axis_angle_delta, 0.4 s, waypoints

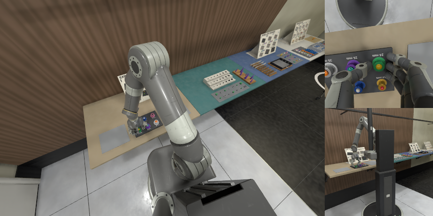R 417 222 45, 0 0 -100, -2 100 0, 38, tips 0 -31 176, 30 29 178, 0 30 178, -30 29 178. Base. Camera 9 137 871, 55 -16 -82, -28 -96 0

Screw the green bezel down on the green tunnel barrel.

position: 0.1 0.0 0.0; rotation: 0.00 0.00 1.00 52.7; gripper: 3.3; thumb: 0.0 0.4 0.0; index: 0.0 -0.4 0.0; middle: 0.0 -0.5 0.0; ring: 0.0 -0.4 0.0
base: 0.0 0.0 0.0
